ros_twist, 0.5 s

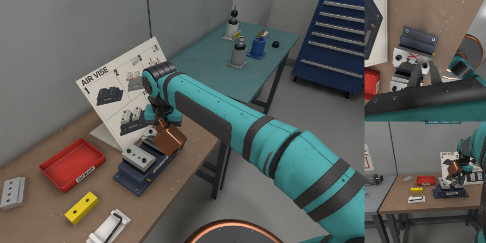R 393 -211 970, 0 0 -100, -96 -27 0, 21. Camera 165 256 1525, 25 -69 -68, -94 -34 0

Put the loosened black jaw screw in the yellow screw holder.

twist: {linear: {x: 0.000, y: 0.000, z: 0.000}, angular: {x: -0.01, y: -0.01, z: -2.05}}
gripper: {position: 0.021}
